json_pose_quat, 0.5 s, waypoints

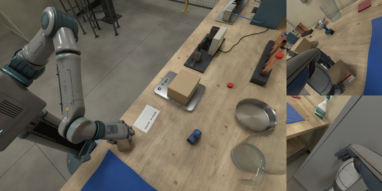R 424 -538 195, 0 0 -100, 100 0 0, 93, tips 15 -10 122, 21 103 119, 4 105 123, -13 105 119, -28 101 98. L 554 152 37, -1 0 -100, -76 -65 1, 44, tips 16 -14 123, 21 -73 123, 4 -73 123, -12 -72 120, -28 -74 108. Camera 757 86 621, -33 43 -84, 88 46 -11
{"right": {"position": [0.424, -0.538, 0.195], "rotation": [0.000, -0.707, -0.707, 0.000], "gripper": 0.093, "thumb": [0.015, -0.010, 0.122], "index": [0.021, 0.103, 0.119], "middle": [0.004, 0.105, 0.123], "ring": [-0.013, 0.105, 0.119], "little": [-0.028, 0.101, 0.098]}, "left": {"position": [0.554, 0.152, 0.037], "rotation": [0.002, 0.908, -0.419, -0.003], "gripper": 0.044, "thumb": [0.016, -0.014, 0.123], "index": [0.021, -0.073, 0.123], "middle": [0.004, -0.073, 0.123], "ring": [-0.012, -0.072, 0.120], "little": [-0.028, -0.074, 0.108]}}

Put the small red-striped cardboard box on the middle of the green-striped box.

{"right": {"position": [0.423, -0.538, 0.196]}, "left": {"position": [0.554, 0.151, 0.085], "gripper": 0.029, "thumb": [0.018, -0.058, 0.106], "index": [0.020, -0.047, 0.117], "middle": [0.004, -0.059, 0.119], "ring": [-0.012, -0.066, 0.119], "little": [-0.028, -0.073, 0.108]}}
